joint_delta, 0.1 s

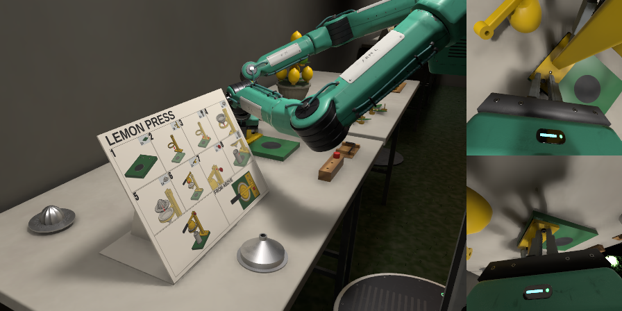R joints 68 16 -97 56 -68 65 88, 646 -29 41, -26 44 -86, -85 -52 -1, 9. L joints 41 27 -57 82 59 -60 -24, 655 79 42, 23 -46 -86, -89 -45 0, 16. Torso joints 800. Base. Camera 159 1221 500, 38 -84 -39, -91 -41 0

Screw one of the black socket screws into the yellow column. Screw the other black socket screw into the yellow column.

R509567466631443329807491 L500500500499502500498500 B500500500
